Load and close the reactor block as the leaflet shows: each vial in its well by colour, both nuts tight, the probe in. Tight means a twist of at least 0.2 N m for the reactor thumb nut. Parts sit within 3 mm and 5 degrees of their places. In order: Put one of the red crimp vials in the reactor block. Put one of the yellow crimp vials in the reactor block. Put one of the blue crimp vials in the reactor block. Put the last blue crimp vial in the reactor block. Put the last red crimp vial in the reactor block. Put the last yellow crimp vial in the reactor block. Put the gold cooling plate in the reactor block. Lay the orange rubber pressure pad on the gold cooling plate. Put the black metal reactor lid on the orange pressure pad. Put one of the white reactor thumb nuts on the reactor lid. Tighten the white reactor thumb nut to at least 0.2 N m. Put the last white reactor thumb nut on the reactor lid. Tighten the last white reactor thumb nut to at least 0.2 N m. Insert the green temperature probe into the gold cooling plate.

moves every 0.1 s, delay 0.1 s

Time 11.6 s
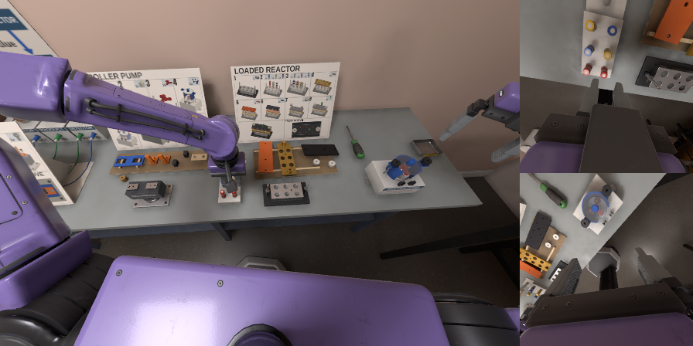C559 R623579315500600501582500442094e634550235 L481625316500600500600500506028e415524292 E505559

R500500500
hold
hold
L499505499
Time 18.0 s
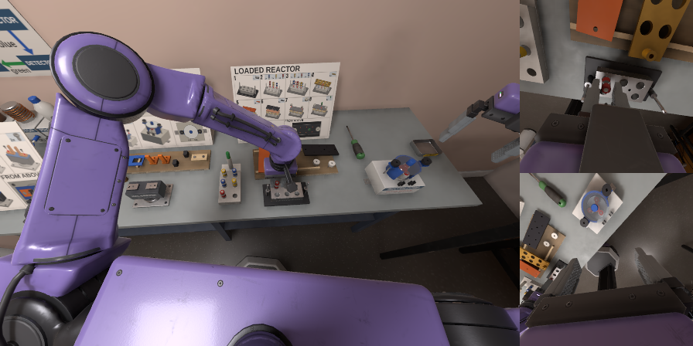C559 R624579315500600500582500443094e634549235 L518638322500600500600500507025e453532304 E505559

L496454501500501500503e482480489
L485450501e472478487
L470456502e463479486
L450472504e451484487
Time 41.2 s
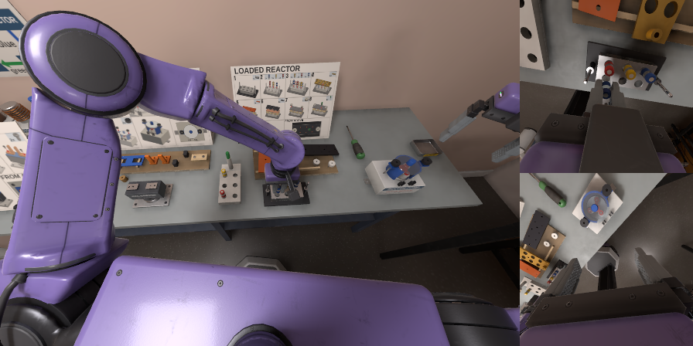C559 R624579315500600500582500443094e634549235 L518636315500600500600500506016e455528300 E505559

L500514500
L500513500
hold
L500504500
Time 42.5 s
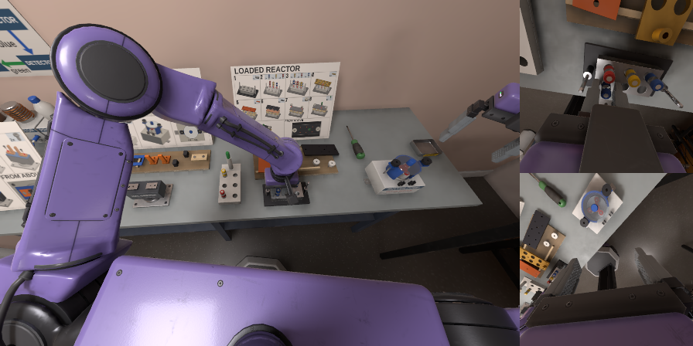C559 R624579315500600500582500443094e634549235 L518642315500600500600500506025e458530301 E505559

L499476500e488490496
L500460500e483484492
L494449500e475478488
L485446500e468475484
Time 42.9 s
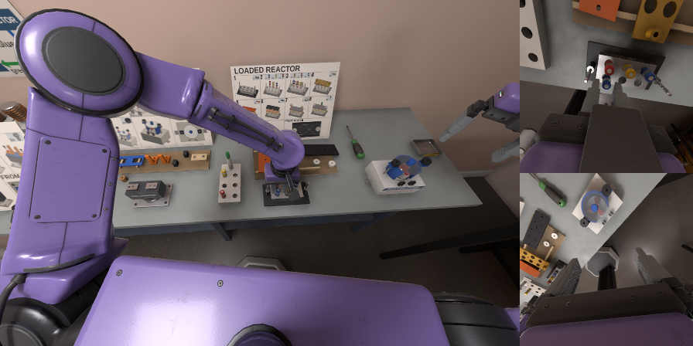C559 R624579315500600500582500443094e634549235 L518630315500600500600500506025e453525298 E505559

L468455499499500500503e458477484
L450470499e448482484
L434485499e440487484
L425494500500500501500e435493482
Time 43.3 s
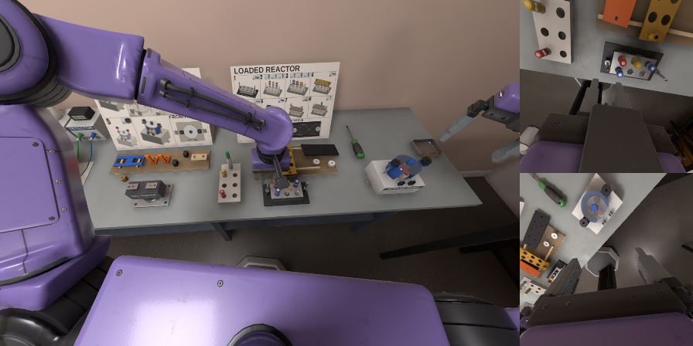C558 R623579315500600500582500443094e633549235 L504618315501600500600499506028e436518293 E505559

L423498499e434498479
L425500499e435503476
L435506498e445508479
L449515499
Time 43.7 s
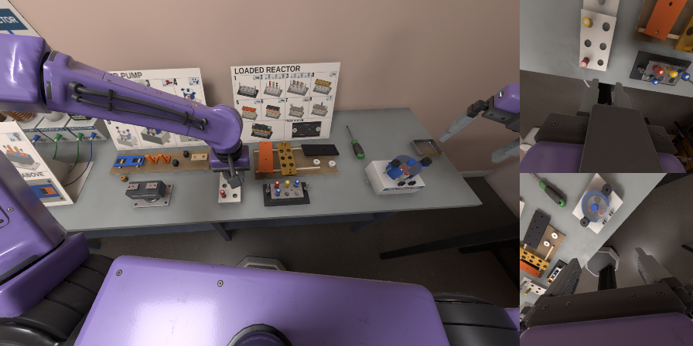C558 R624579315500600500582500443094e634549235 L479618315501600501600499506028e413519285 E505559

L467522499
L482522500
L493516500
hold
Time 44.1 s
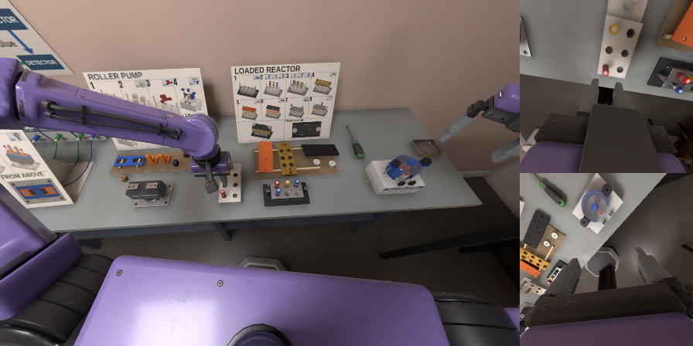C559 R624579315500600500582500442094e634549235 L470625315500600500600500506028e408522285 E505559

L500502499500501500500
hold
hold
hold
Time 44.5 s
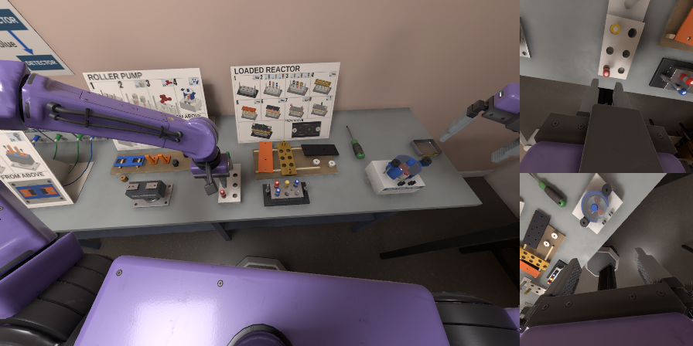C558 R624579315500600500582500443094e634549235 L470625315500600500600500505028e408522285 E505559

L500506500
L500514500
L500528500e509509516
L500537500e513513521
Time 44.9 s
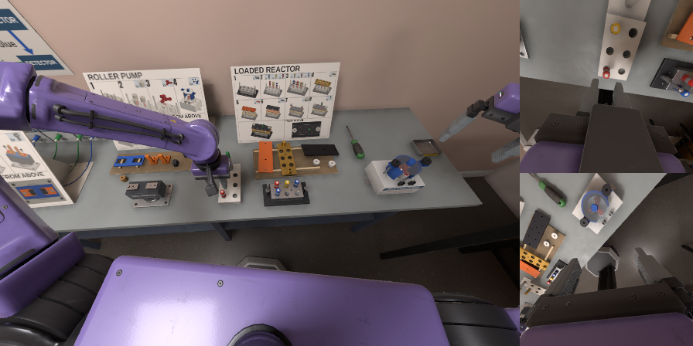C558 R624579315500600500582500443094e634549235 L470629315500600500600500505028e410523288 E505559

L500539500e514514522
L500534500e513513519
L500525500e510510514
L500517499e507507510
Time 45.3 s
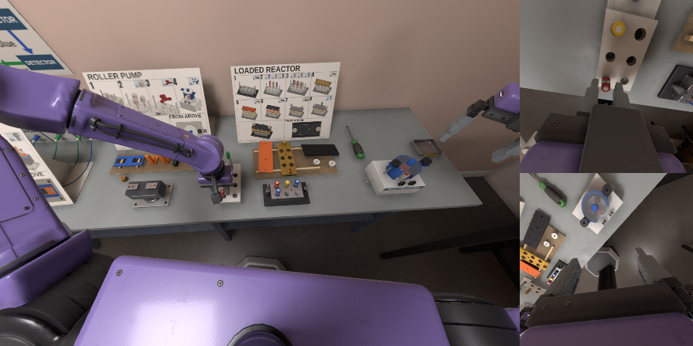C559 R624579315500600500582500443094e634549235 L470642315500600500600500505028e414527294 E505559

L499509499e504504505
Le501502502
L500501500
hold
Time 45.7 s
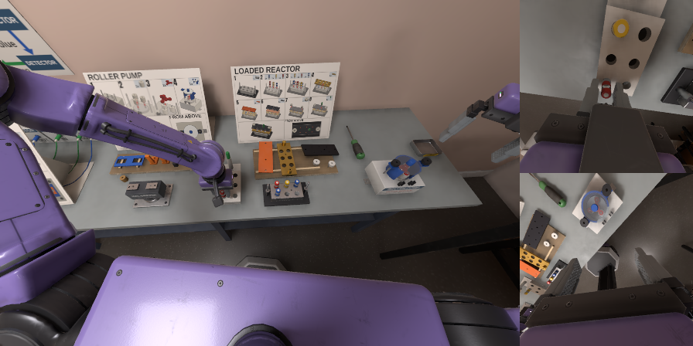C559 R624579315500600500582500443094e634549235 L470644315500600500600500505028e415528296 E505559

hold
L500500500500500500484
hold
hold
hold
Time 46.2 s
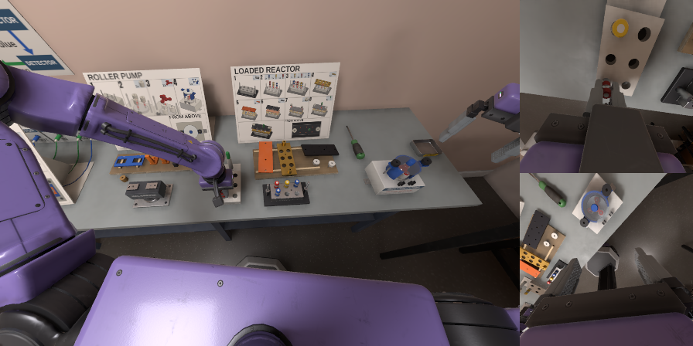C559 R624579315500600500582500443094e634549235 L470644315500600500600500505016e415528296 E505559

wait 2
L500492500
L500482500
L500466500
L500453500e482484474
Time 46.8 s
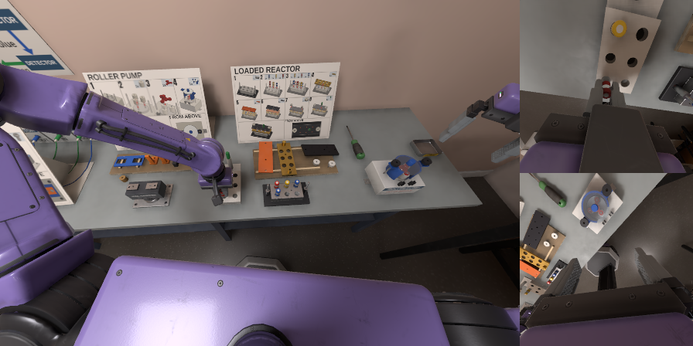C559 R624579315500600500582500443094e634549235 L470641315500600500600500505016e414527294 E505559

L501442500e480483469
L505438500e485483470
L519446500e503482481
L537458501e524483496
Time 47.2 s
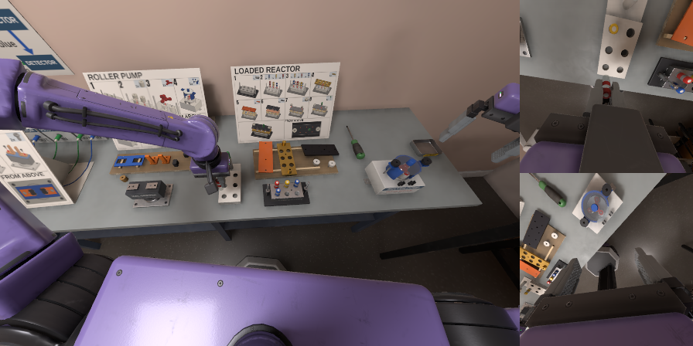C558 R624579315500600500582500443094e634549235 L471621315500600501600499506016e408521285 E505559

L558476501e547486513
L572489502e561491522
L580497502500499500500e568497525
L582500502500499499500e570503522
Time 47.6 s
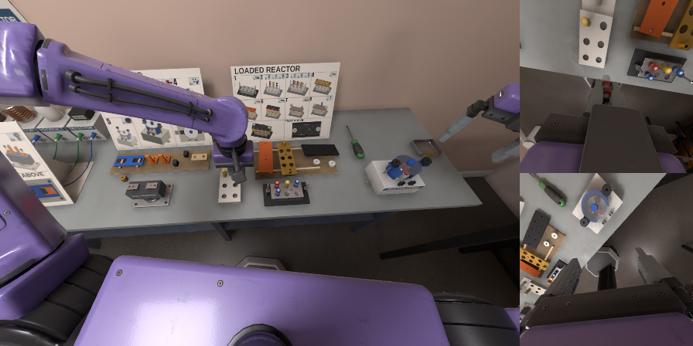C559 R624579315500600500582500443094e634549235 L490613315499600500600501506016e421516286 E505559

L581501501e568508517
L577502500e564512513
L564510500e555516511
L549518500
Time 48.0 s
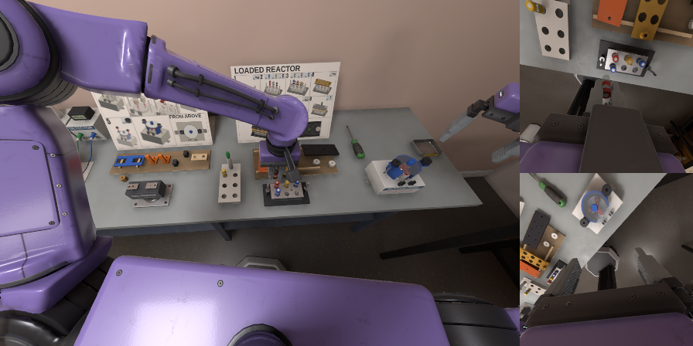C559 R624579315500600500582500442094e633549235 L520613316499600500600501506016e450519293 E505559

L529523501
L514520501
L503512501
hold
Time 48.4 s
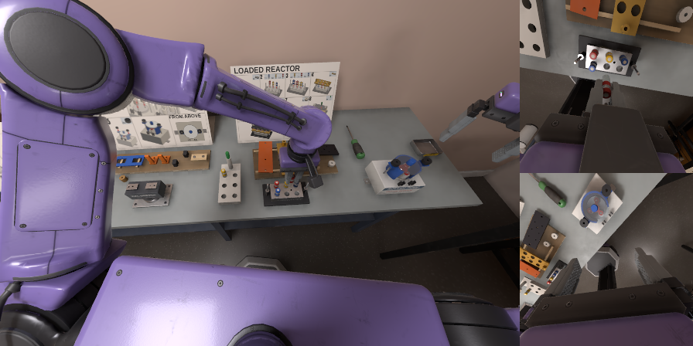C559 R624579315500600500582500443094e633549235 L527620316500600500600500506016e458523295 E505559

L499501500
hold
hold
L500507500
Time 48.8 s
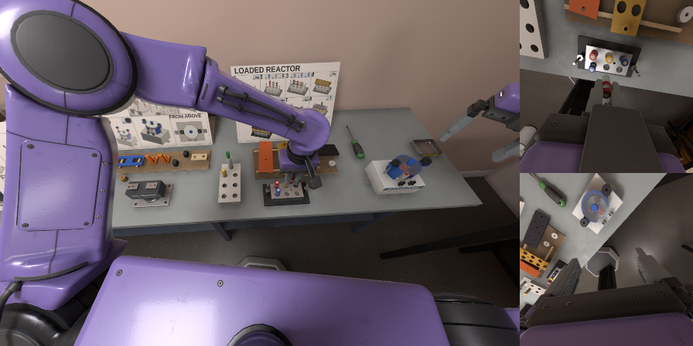C559 R624579315500600500582500443094e633549235 L527620316500600500600500506016e458523295 E505559

L500516500
L500528500
L500536500e511516510
L500534499
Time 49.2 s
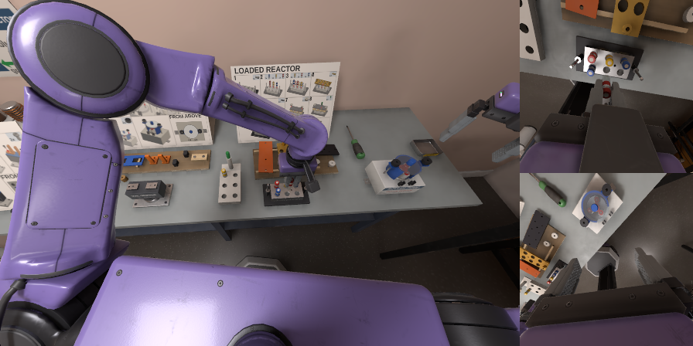C558 R624579315500600500582500443094e634549235 L527628316500600500600500506016e461526297 E505559

L500527500
L500518500
L499513500
L499512500
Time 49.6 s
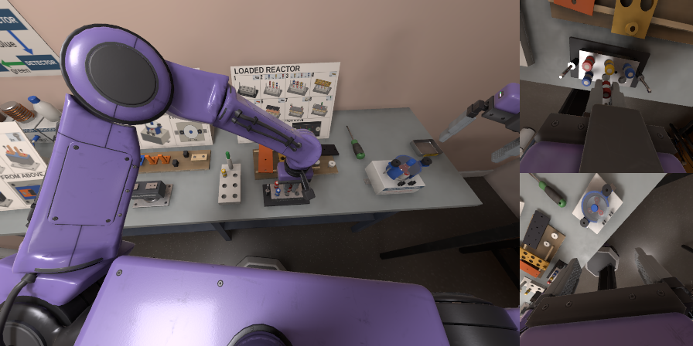C559 R624579315500600500582500443094e634549235 L527636316500600500600500506016e463530299 E505559

L500513499
L500514500
L500513500
hold
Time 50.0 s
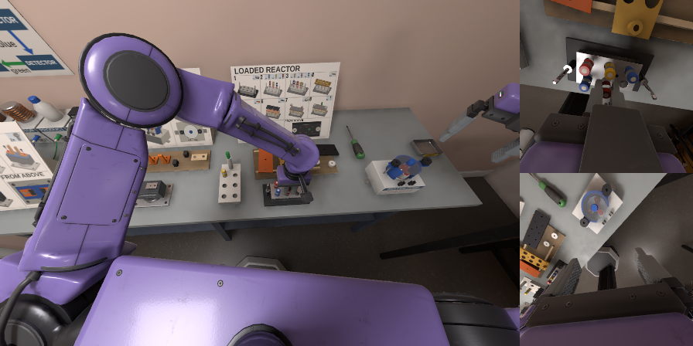C559 R624579315500600500582500443094e634549235 L527641316500600500600500506016e465532300 E505559

L500504500
L500501500
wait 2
L500500500500500500510
L500500500500500500509
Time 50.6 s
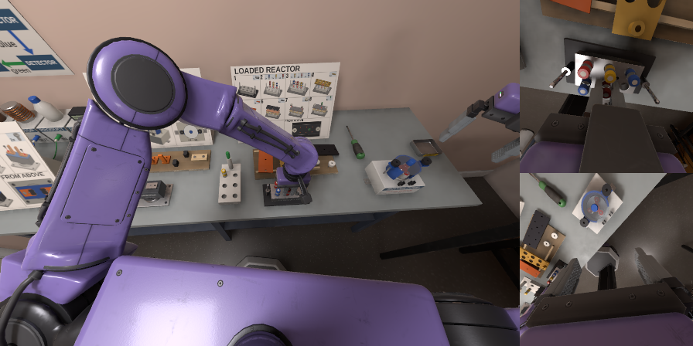C558 R624579315500600500582500443094e634549235 L527642316500600500600500506016e465533300 E505559

hold
hold
L500496499
L499489500
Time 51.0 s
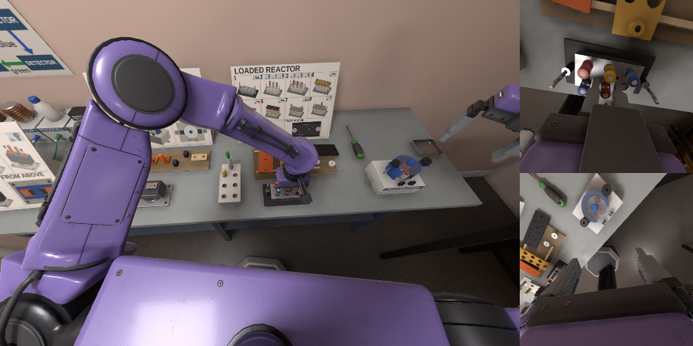C559 R624579315500600500582500443094e634549235 L527642316500600500600500506025e465533300 E505559

L499475500e489489497
L499460500e483483494
L495449502
L486446505
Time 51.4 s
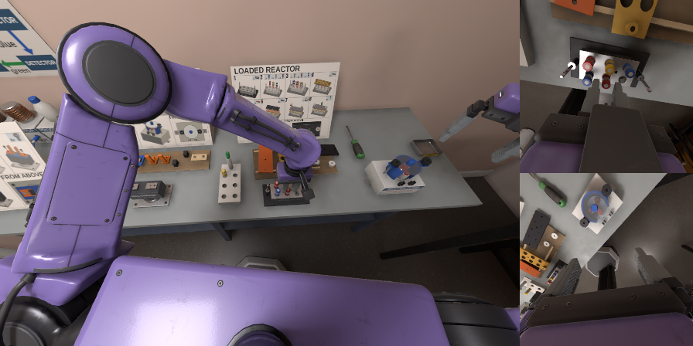C559 R624579315500600500582500443094e634549235 L527630316500600500600500506025e460527298 E505559

L470455510500500500503
L452470517e452484495
L438485522e445492499
L429495525e441498500
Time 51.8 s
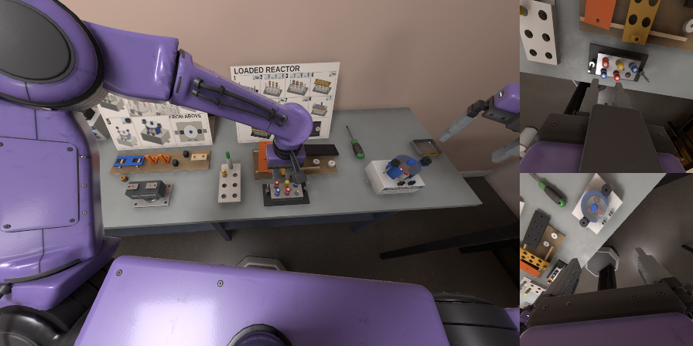C558 R623579315500600500582500443094e633549235 L513618321501600501600499506028e445521296 E505559

L427499526e441501497
L426501526e442504494
L427501525e445507491
L428501525e448509489
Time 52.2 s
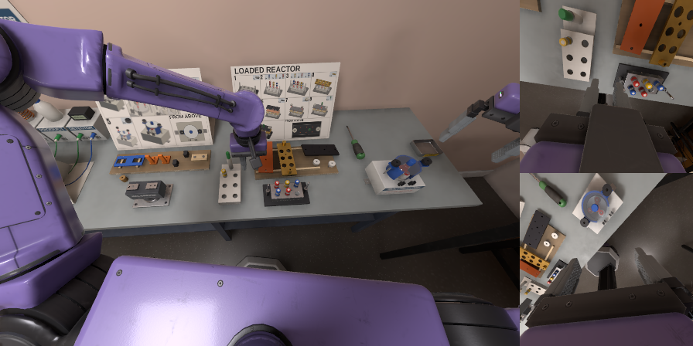C559 R624579315500600500582500442094e634549235 L489618330501600500600499506028e425521294 E505559

L437506522e457511491
L449515518e469513496
L467521511e483512502
L482521506e493510505
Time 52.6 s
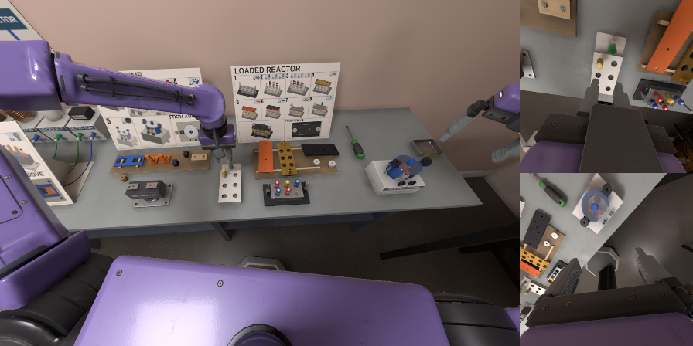C559 R624579315500600500582500443094e634549235 L471621336501600500600499506028e412526292 E505559

L493515502500501501500
hold
hold
hold
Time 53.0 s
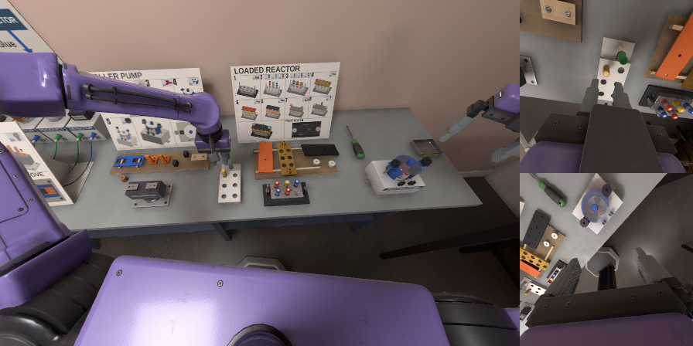C559 R624579315500600500582500443094e633549235 L469625337500600500600500506028e411527293 E505559

L500506500
L500514500
L500528500
L500537501e508515516
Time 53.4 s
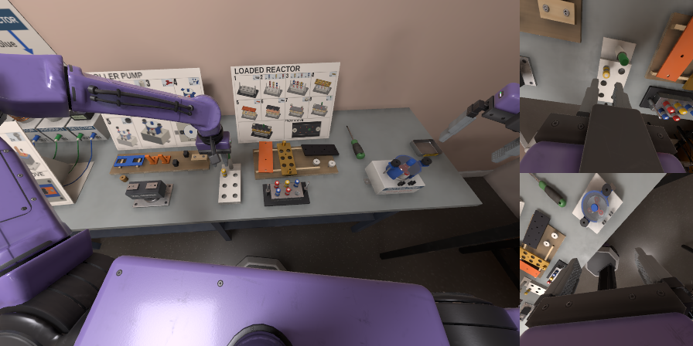C558 R624579315500600500582500443094e634549235 L469628337500600500600500505028e412528294 E505559

L499539500e508517516
L499534500e507516514
L499525500e505511510
L500517500e504508507
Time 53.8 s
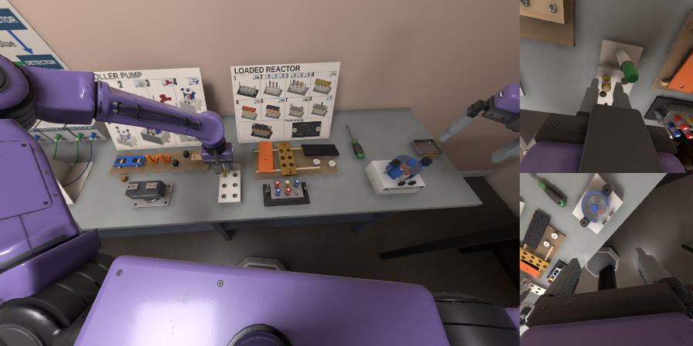C559 R624579315500600500582500443094e634549235 L469641337500600500600500505028e415534299 E505559

L500509500
L500504500
hold
hold
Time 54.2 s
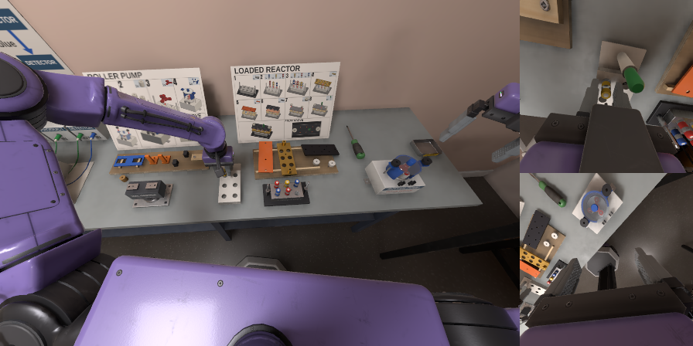C559 R624579315500600500582500443094e634549235 L469644337500600500600500505028e416535300 E505559

L500500499500500500484
hold
hold
L500500500
hold
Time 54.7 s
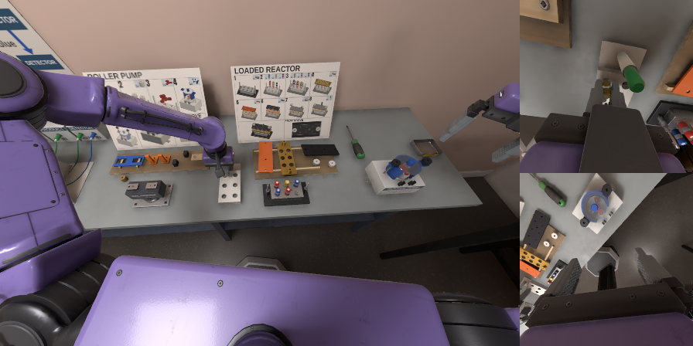C559 R624579315500600500582500443094e634549235 L469644337500600500600500505016e416535300 E505559

hold
L500492500
L500483500
L500467500
L500454500e490482482
L502443499e489479478
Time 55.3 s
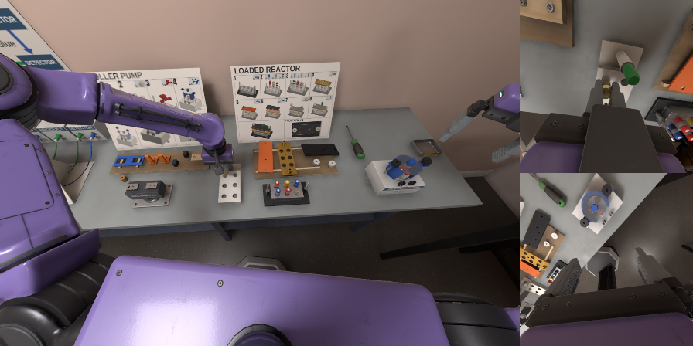C559 R624579315500600500582500443094e634549235 L469637337500600500600500505016e414530296 E505559

L507439498e493478478
L521445493e506478484
L538456489e521479492
L556473484e538483503
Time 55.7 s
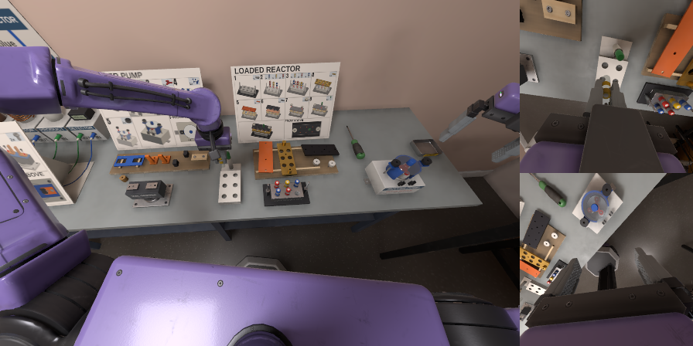C558 R624579315500600500582500443094e634549235 L473618336500600500600500506016e415523291 E505559

L569487480e550487509
L575497478500499500500e556492511
L577500477e559496510
L576501477e560500507
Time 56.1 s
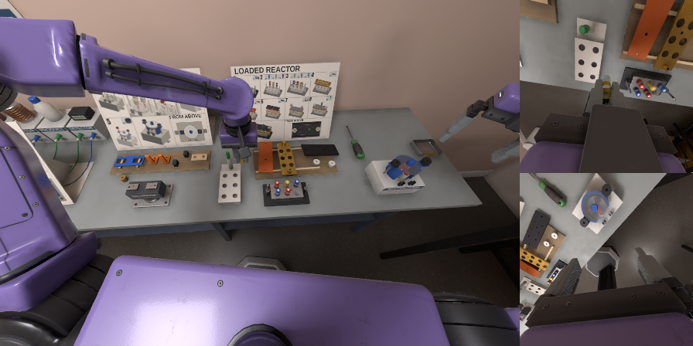C559 R624579315500600500582500443094e634549235 L492613330499600500600501506016e428519293 E505559

L576500477e560503504
L575501477e560507502
L572502478e557510499
L560510482
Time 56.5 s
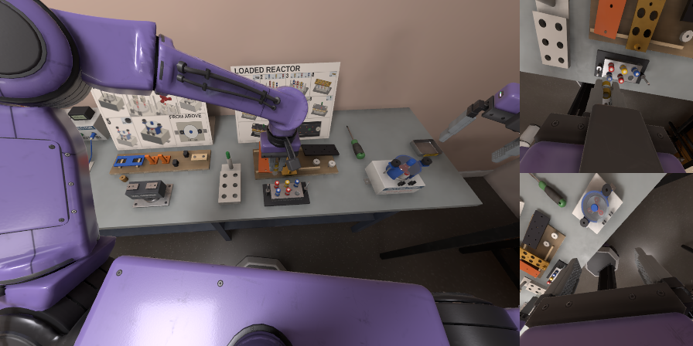C559 R624579315500600500582500443094e634549235 L521613321499600500600501507016e454521294 E505559

L545518486
L526522493
L511519497
L502512500
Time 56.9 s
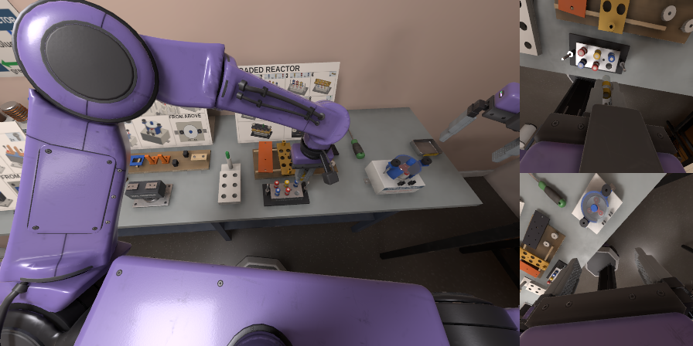C558 R623579315500600500582500443094e633549235 L536618316499600500600501506016e465525294 E505559

hold
hold
L500500500
hold
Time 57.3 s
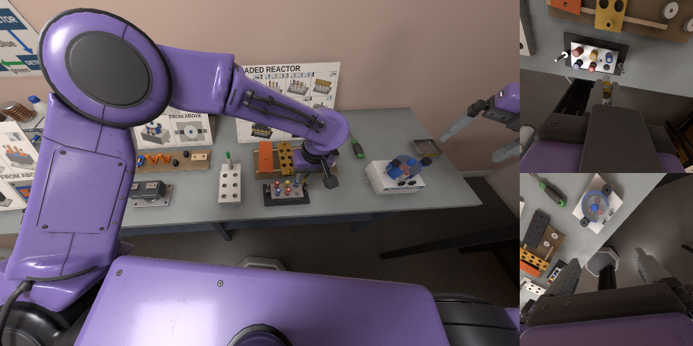C558 R624579315500600500582500443094e634549235 L536620316500600500600500506016e466526294 E505559

L500501501
L500507500
L500515500
L500527500e507513508
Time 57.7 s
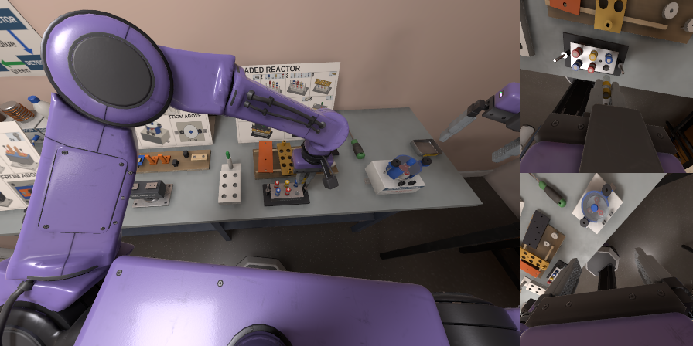C559 R624579315500600500582500443094e634549235 L536623316500600500600500506016e467526295 E505559

L500535500
L500535500
L500527500
L499518501
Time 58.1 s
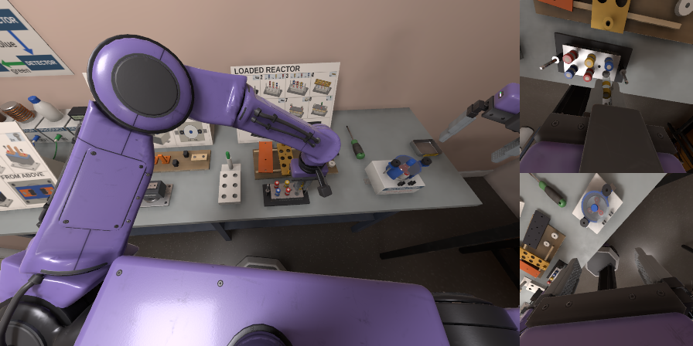C559 R624579315500600500582500443094e634549235 L536633316499600500600501506016e469531297 E505559

L499513499
L499512500
L500513500
L500514500e501510506
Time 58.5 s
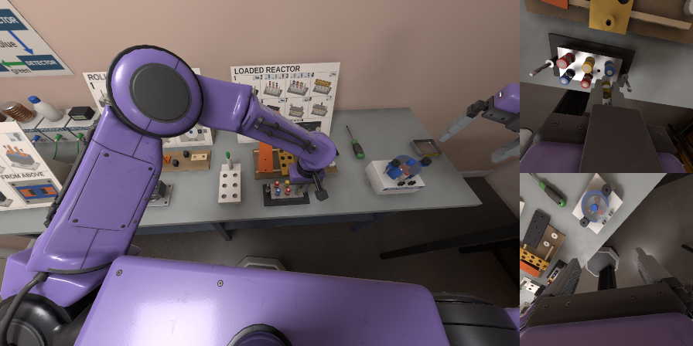C558 R624579315500600500582500443094e634549235 L536639317500600500600500506016e471534298 E505559

L500513500e499511507
L500508500
hold
L500500500
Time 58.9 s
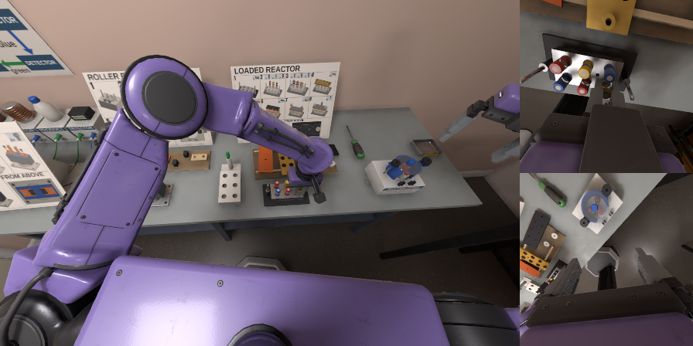C559 R624579315500600500582500443094e634549235 L536642316500600500600500506016e471537300 E505559

hold
hold
L500500500499500500510
L500500500499500500509
hold
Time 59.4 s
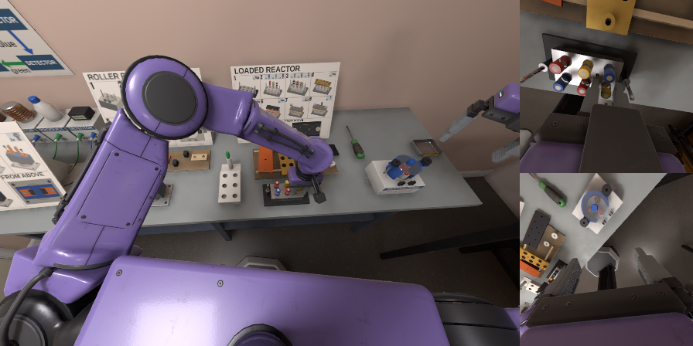C559 R624579315500600500582500443094e634549235 L536642316500600500600500506026e471537300 E505559

hold
R496501501500500500478 L499496500
R490504504500498500500e500502506 L499488500
R477510510500495500500e500504511 L499474500
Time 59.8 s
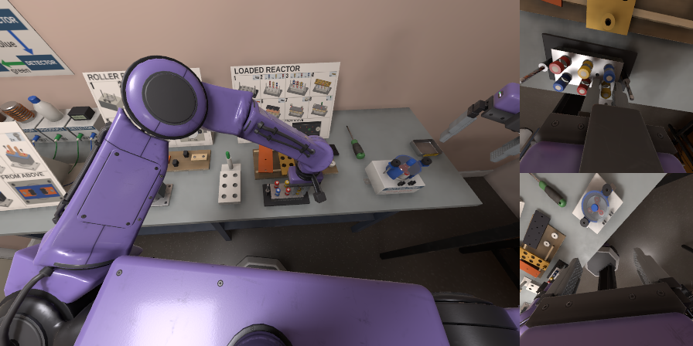C558 R622580315500600500582500443072e633549236 L536641316500600500600500506025e470536300 E505559

R462516517501492500500e498500519 L499457500
R449523523501489500500e495494525 L490451502
R439526527501487500500e491487531 L475456504
R433529528500486500500e486483537 L455471507500500500500
